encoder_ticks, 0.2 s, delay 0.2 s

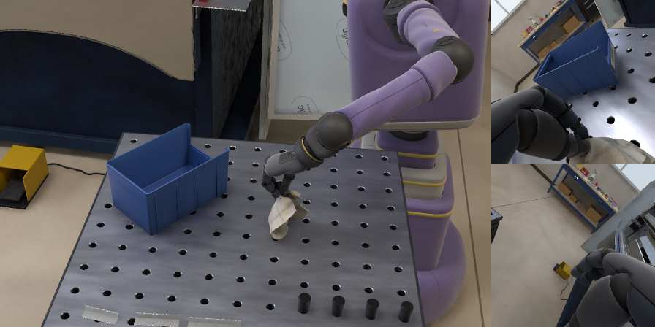R joints 115 4 -67 106 74 -115 95, 412 37 1144, 0 0 -100, 100 0 0, 83, tips 17 -11 104, 26 92 107, 7 92 107. L joints 65 111 -79 78 137 -44 -50, 325 722 923, 2 -2 -100, -100 -2 -2, 0, tips 17 -32 107, 26 -44 108, 7 -44 108. Torso joints 275. Camera 218 1809 1815, 13 -79 -60, -98 -18 2
3361,2089,1283,3259,2893,736,3130,83,17,-11,104,26,92,107,7,92,107,2791,3316,1144,2936,3609,1553,1475,0,17,-32,107,26,-44,108,7,-44,108,275

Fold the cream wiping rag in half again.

3361,2089,1283,3259,2893,736,3129,83,17,-11,104,26,92,107,7,92,107,2844,3441,1065,3020,3645,1555,1432,0,18,-44,104,26,-37,104,7,-39,105,275
